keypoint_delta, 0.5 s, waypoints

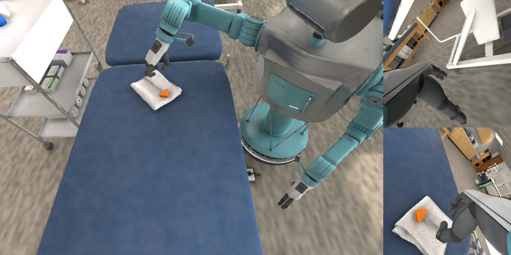R -160 527 599, -9 98 16, -75 4 -66, 18, tips 17 24 107, 17 70 108, 6 43 74. L 409 957 207, 1 100 1, 68 -1 73, 96, tips 15 12 123, 21 -106 124, 4 -106 125. Camera 1402, -4 85 53, 100 5 0

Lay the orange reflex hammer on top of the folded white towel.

R523466496496500498503500504t500500500i500500499m500500500 L500500500
